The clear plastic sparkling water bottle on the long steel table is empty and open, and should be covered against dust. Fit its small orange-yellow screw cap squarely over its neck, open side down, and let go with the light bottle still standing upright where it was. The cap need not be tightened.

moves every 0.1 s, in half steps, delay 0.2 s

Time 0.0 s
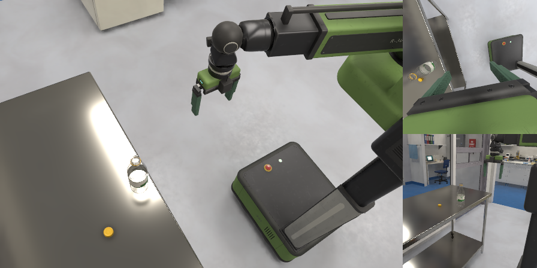C559 R531694392500600500585500553110e555627398

hold
R490500495498496501500
R477500486500488503495
R459500474500482506500
R447500464498476507497
R439500455499472508500
R435498450498468510496
R429498445499464511500
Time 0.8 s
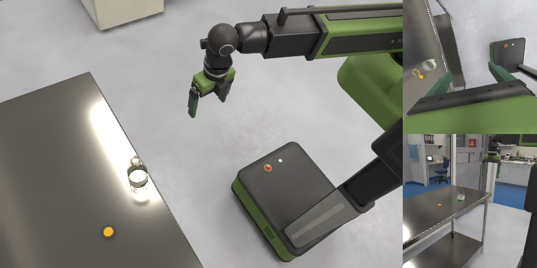C559 R526694389498600500580502560102e551627395

R425498441499462511496
R418498436501460513500
R416496430501458513495
R413496427499456514500
R413496422499456514496
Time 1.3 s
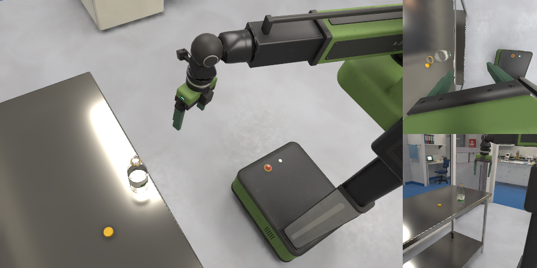C559 R512693379492600498563507577094e541627386

R412494417500454516500
R412494417500454516496
R414494413502454517500
R417492410503454516495
R419492409503454516500
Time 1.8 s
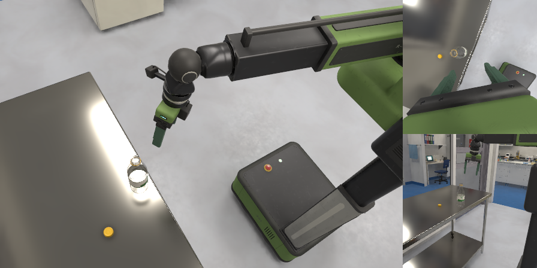C559 R493693362483598494533511594081e527627372

R419490406503454516496
R422492407504456517500
R424490407504456517496
R428490408504458517500
R431490411503460516497
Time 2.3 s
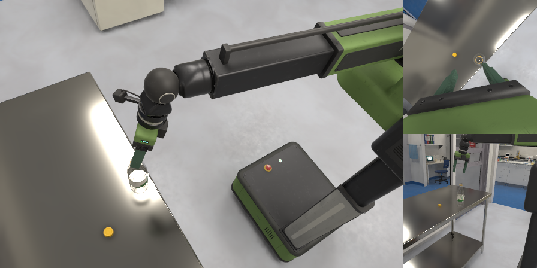C559 R478691346476597491505511599072e517626361

R437490415503462516500
R442490415503464516497
R448490418503466516500
R450492424505468515500
R455492430503472513500
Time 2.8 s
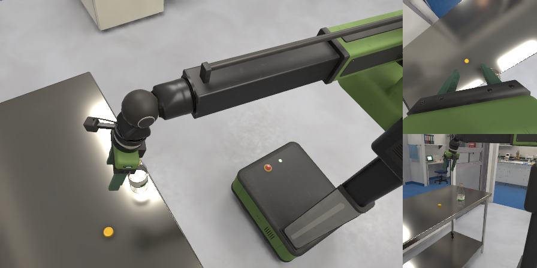C559 R464689326468594486474506596062e507626345

R461492436505474512500
R471494454502482509500
R482494473502488506497
R492498488500496503497
hold
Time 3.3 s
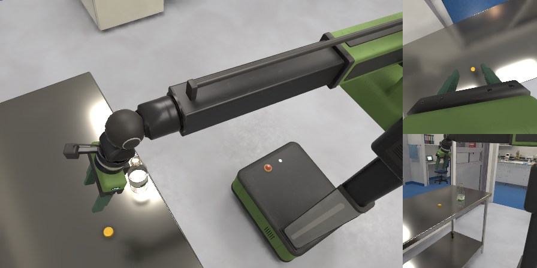C559 R455688314464592483457500590060e502627336

hold
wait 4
R500504500
R500512500e500512503
R498524501e500524503
R498536501e500536503
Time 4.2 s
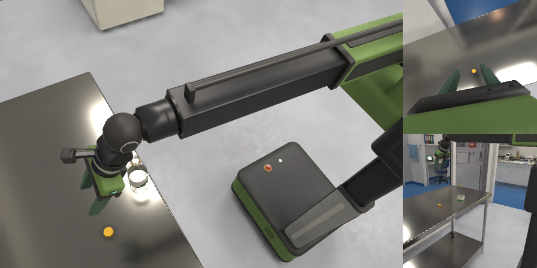C559 R455688313464591482456500590059e502627336

R498548501e498546501
R501558502e497554500
R501568502e495560497
R500574500e492562497
R500574500e492562497
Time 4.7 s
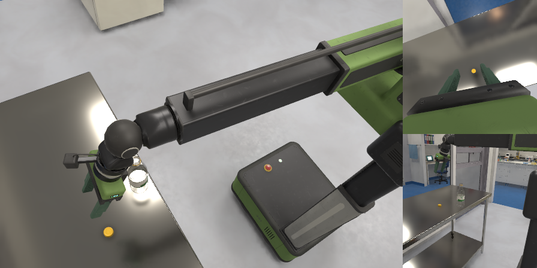C559 R455695313464591482456500590059e502634336

R500572500e496562498
R500572500e497562500
R500572500e497562500
R500570500e497562500
R500570500e500562500
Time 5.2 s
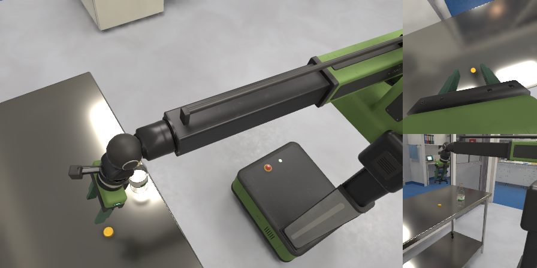C559 R455709313465592483456500590059e501649336

R500570500e500562500
R500570500e497562500
R500570500e497562500
R500570500e497562500
R500570500e498562501
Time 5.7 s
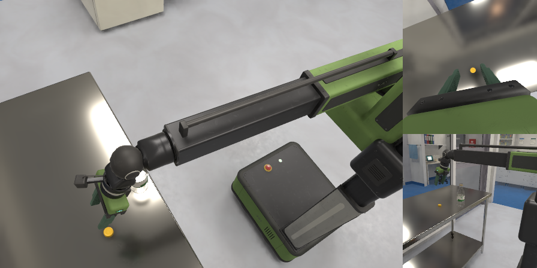C559 R455720313465592483456500590059e501659335

R500570500e498562501
R500572500e497562500
R500570500e498562501
R500570500e498562501
R500572500e497562500
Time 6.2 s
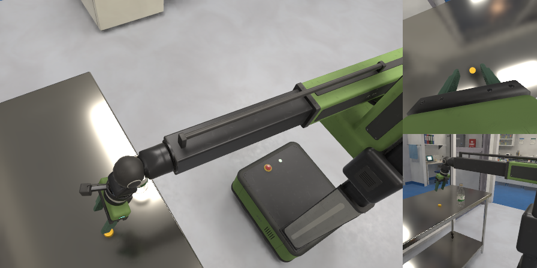C559 R455733313465592483456500590059e501671335

R498570501e498562501
R498570501e498562501
R501570502e498562501
R501568502e501562502
R500562500e505562503
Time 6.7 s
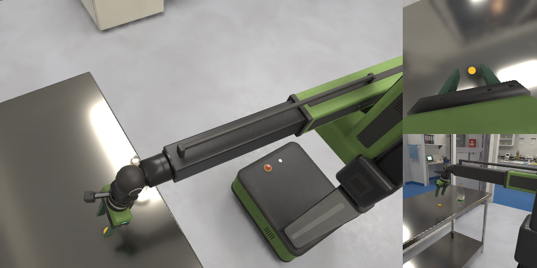C559 R455745313465592483456500590059e501684335

R500552500e507556505
R500538500e505542503
R500522500e503524503
hold
hold
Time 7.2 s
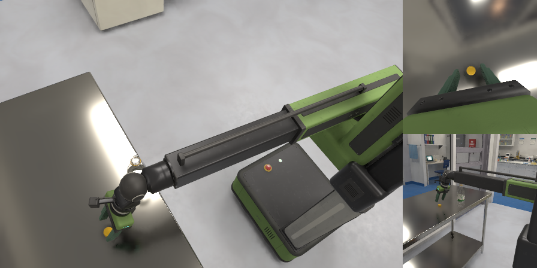C559 R455757313464591482456500590059e502696336

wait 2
R497500500500500500495
R496500498500500500489
R493500498
R493500498
hold
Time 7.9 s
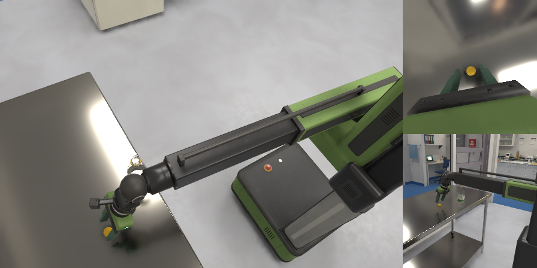C559 R455758313464591482456500590048e501696336

hold
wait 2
R500504500
R500518500e500518500
R500536500e500536500
R500550500e500550500
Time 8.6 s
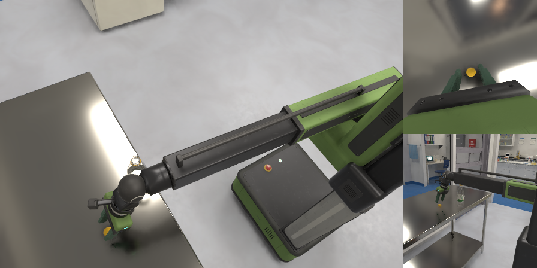C559 R454758312464591482456500590048e501697335

R500552500e500554500
R500542500e500542500
hold
hold
hold
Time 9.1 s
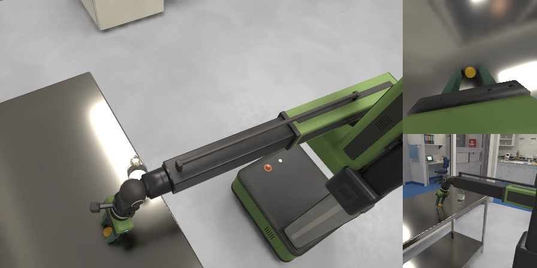C559 R454766312463591482456500590048e501705335

hold
R500500500
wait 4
R500500500500500500497
hold
R500500500500500500497
hold
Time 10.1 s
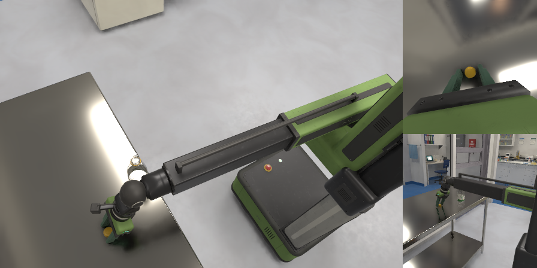C559 R454767312464591482456500590045e501706335

R500500500500500500497
hold
R500500500500500500497
hold
R500500500500500500497
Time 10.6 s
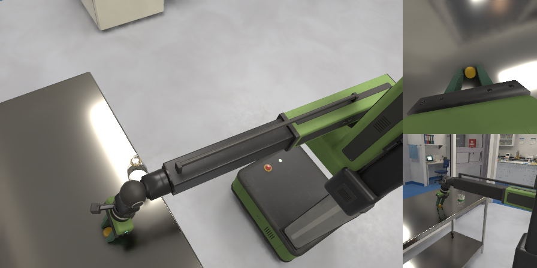C559 R454767312464591482456500590036e500706335

hold
R500500500500500500497
hold
R500500500500500500497
hold
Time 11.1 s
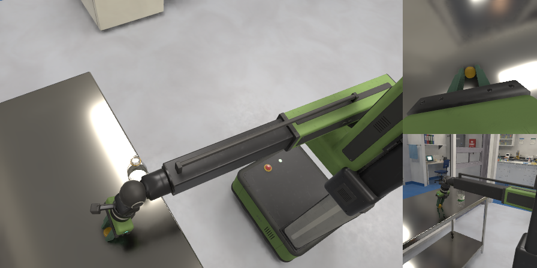C559 R454767312464592482456500590031e500706335

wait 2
R500498503
R498492501e503494503
R498482501e500484503
R500468500e501470502
R500456500e501456502
R501444502e505448503
R500432500e507442505
R500424500e511440506
